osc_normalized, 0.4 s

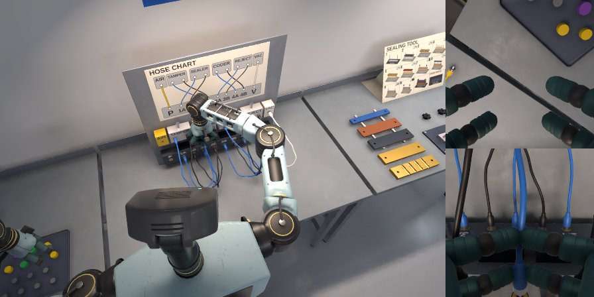R 592 -164 198, 2 0 -100, -2 100 0, 0, tips 19 -6 108, 19 7 108, -19 12 108, -19 -12 107. L 331 461 221, 9 -12 -99, 76 65 -1, 40, tips 19 28 113, 19 -28 113, -19 -28 112, -19 28 112. Base. Camera -133 -38 1115, 58 -17 -80, -32 -95 -4

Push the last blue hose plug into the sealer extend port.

[0.070, 0.004, 0.000, 0.000, 0.000, 0.000, 1.00, 0.000, 0.000, 0.000, 0.000, 0.000, 0.000, 0.000, 0.000, 0.000, 0.000, 0.000, 0.000, -0.005, 0.000, 0.001, 0.000, 0.000, 0.000, 0.27, 0.000, 0.000, 0.000, 0.000, 0.000, 0.000, 0.000, 0.000, 0.000, 0.000, 0.000, 0.000, 0.000, 0.000, 0.000]
